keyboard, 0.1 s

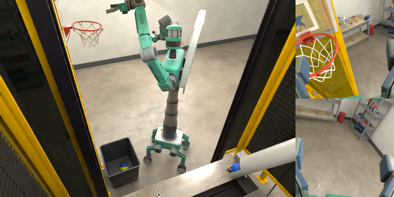R -33 842 2069, -97 22 11, 8 -12 99, 116. L -266 349 1386, -98 19 7, 7 1 100, 116. Base. Camera 1591, 0 63 78, 100 0 0

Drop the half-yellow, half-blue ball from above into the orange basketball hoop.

-
